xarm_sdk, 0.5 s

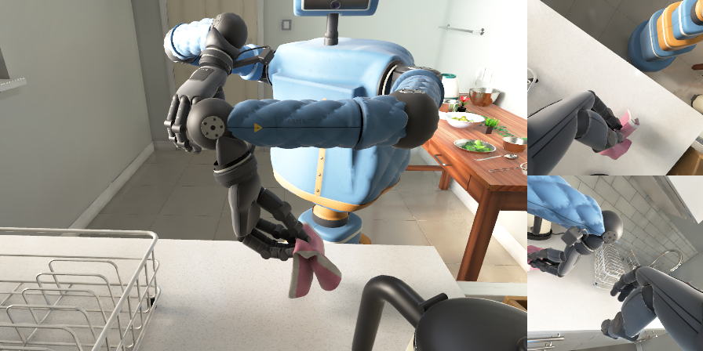R 554 100 1120, 10 6 -99, 95 30 12, 45, tips 17 16 124, 26 77 125, 6 78 125, -15 78 121. L 542 330 1015, -43 77 -47, -19 43 88, 0, tips 16 -38 124, 24 -51 125, 6 -50 125, -13 -47 121. Camera 889 635 1346, -60 -67 -43, -74 67 -1
right.set_servo_cartesian([553.9, 100.2, 1120.0, 173.3, -1.6, 107.9])
right.set_gripper_position(395)
right.move_thumb(17.0, 16.2, 123.5)
right.move_index(26.3, 77.2, 124.9)
right.move_middle(5.6, 77.5, 124.6)
right.move_ring(-15.3, 77.7, 121.2)
left.set_servo_cartesian([542.3, 330.2, 1015.3, 118.1, -2.5, -152.1])
left.set_gripper_position(0)
left.move_thumb(15.8, -38.3, 123.8)
left.move_index(23.8, -51.4, 125.2)
left.move_middle(5.6, -50.3, 124.7)
left.move_ring(-12.6, -47.2, 120.5)

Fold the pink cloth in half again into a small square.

right.set_gripper_position(396)
right.move_thumb(16.9, 16.3, 123.5)
right.move_index(26.0, 77.9, 124.9)
right.move_middle(5.6, 77.5, 124.3)
right.move_ring(-14.9, 77.9, 121.2)
left.set_servo_cartesian([553.5, 310.6, 1003.1, 122.5, -2.2, -152.3])
left.move_thumb(20.3, -67.0, 110.3)
left.move_index(22.8, -33.2, 117.2)
left.move_middle(5.6, -41.5, 119.9)
left.move_ring(-13.1, -47.1, 120.5)
